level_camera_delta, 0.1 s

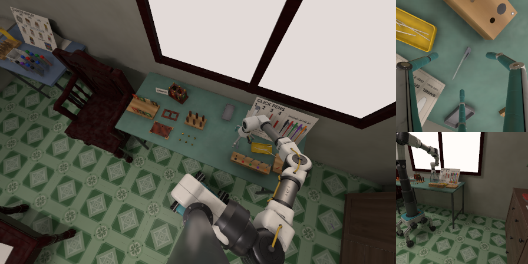R 306 1218 411, 0 100 0, -97 0 24, 136, tips 0 -74 200, 65 37 200, -64 37 200. Base. Head 39 69. Camera 2039, 0 93 36, 100 0 0

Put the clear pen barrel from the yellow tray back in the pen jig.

R500500500500500500481t500511500i490494500m509494500 B500500500
